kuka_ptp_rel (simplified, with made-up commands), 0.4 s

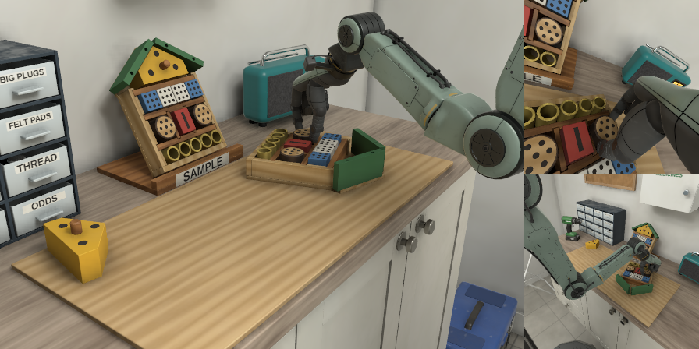R joints 14 8 108 -3 -77 10, 617 -124 76, 5 5 -100, 91 -41 3, 26, tips 19 24 149, 19 86 150, 8 54 76, -13 51 68. Torso joints 776. Base. Camera -59 805 469, 60 -69 -40, -76 -65 0

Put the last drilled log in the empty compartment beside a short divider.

PTP_REL {A1 -0.01, A2 -0.12, A3 -0.39, A4 -0.01, A5 0.50, A6 0.03}
GRIP(11.0)
SET_thumb({thumb_x -0.1, thumb_y -2.5, thumb_z 0.6})
SET_index({index_x -0.1, index_y 3.0, index_z 1.0})
